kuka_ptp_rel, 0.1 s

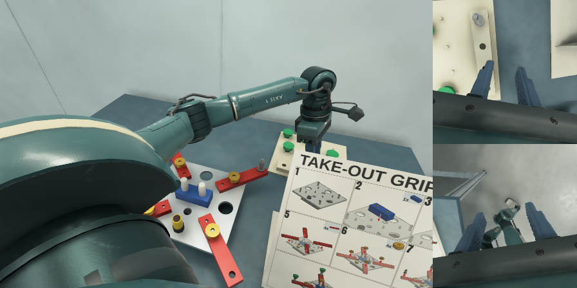R joints 98 97 -94 124 -89 94 -110, 310 -421 167, 0 0 -100, -68 -73 0, 60. L joints 65 36 -54 76 -104 94 -48, 561 218 119, 3 -25 -97, -98 -17 1, 34. Torso joints 404. Base. Head 50 40. Camera 84 65 522, 49 59 -64, 76 -64 0

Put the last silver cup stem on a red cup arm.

R: PTP_REL {A1 0.02, A2 0.02, A3 0.03, A4 0.08, A5 0.01, A6 0.04, A7 0.05}
L: PTP_REL {A1 0.18, A2 -2.62, A3 0.35, A4 -3.99, A5 -0.42, A6 -2.96, A7 0.82}
